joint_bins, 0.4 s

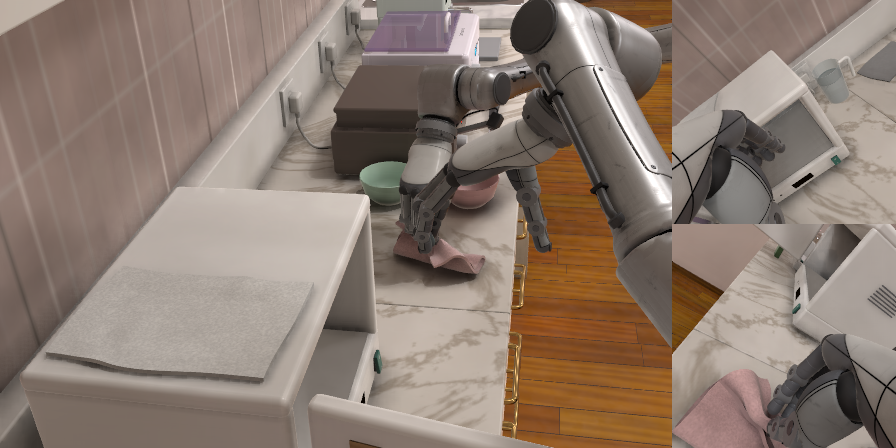R joints 52 48 -50 108 81 -61 -16, 621 -95 63, 2 4 -100, 23 97 4, 2, tips 17 40 134, 25 58 135, 6 59 136, -11 53 132. L joints 56 71 -22 124 -109 98 -125, 514 253 273, 0 0 -100, -100 0 0, 104, tips 9 10 133, 25 -112 135, 6 -113 135, -11 -113 131. Torso joints 749. Camera 469 1031 740, 23 -84 -50, -97 -22 -7

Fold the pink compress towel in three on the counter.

124 128 123 125 123 127 124 2 128 128 128 128 128 128 128 128 128 128 128 128 128 128 128 128 128 128 128 255 128 128 128 128 128 128 128 128 128 128 128 128 128
